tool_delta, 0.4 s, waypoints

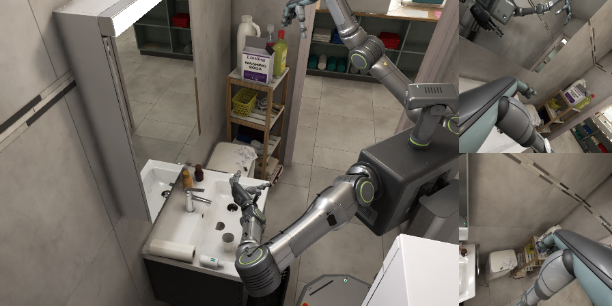R 268 585 1448, 0 100 0, -50 0 87, 114, tips 18 -13 147, 25 124 148, 5 125 149, -15 125 145, -33 123 122. L 92 1071 1036, 50 24 83, 86 -3 -50, 114, tips 18 13 147, 28 -124 148, 8 -124 149, -12 -48 79, -25 -47 71. Camera 1532, 0 66 75, 100 1 0

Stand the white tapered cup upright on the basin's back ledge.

R500501500500500500500 L444551544465461532500t500500500i499500500m500500500r500500500l500500500
